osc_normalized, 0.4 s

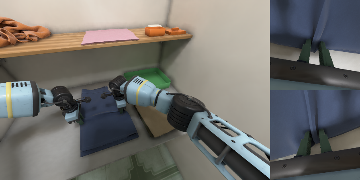R 571 67 817, -1 4 -100, 96 29 1, 20. L 507 290 816, 2 -3 -100, -96 -28 -1, 20. Base. Head -3 42. Camera 195 -5 1323, 74 -4 -67, -5 -100 0

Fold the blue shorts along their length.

[-0.024, -0.007, -0.006, 0.002, -0.001, -0.005, 0.77, -0.024, -0.012, 0.000, 0.002, 0.007, 0.000, 0.78, 0.000, 0.000, 0.000, 0.000, 0.000]
